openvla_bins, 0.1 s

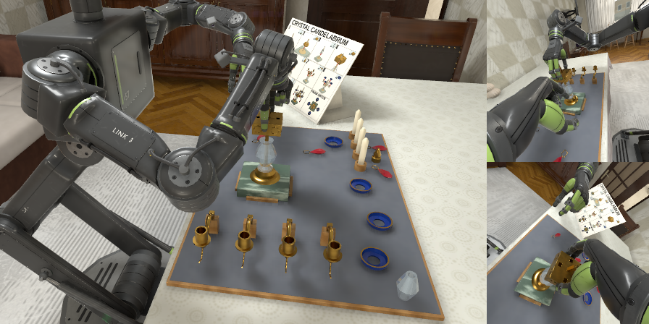R 54 -105 913, -1 83 55, 14 -54 83, 61, tips 15 9 124, 24 85 125, 6 85 126, -10 43 56, -22 42 51. L -21 -207 1071, -25 97 7, -43 -17 88, 32, tips 15 -15 124, 15 -79 126, 7 -44 74, -10 -41 66, -21 -39 60. Base. Camera 616, 1 -84 -54

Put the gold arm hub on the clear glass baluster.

128 132 130 128 128 128 125 128 128 128 128 128 128 128 128 128 128 128 128 128 128 128 128 128 128 128 128 128 84 128 128 128 128 128 128 128 128 128 128 128 128 128 128 128 128 128 128
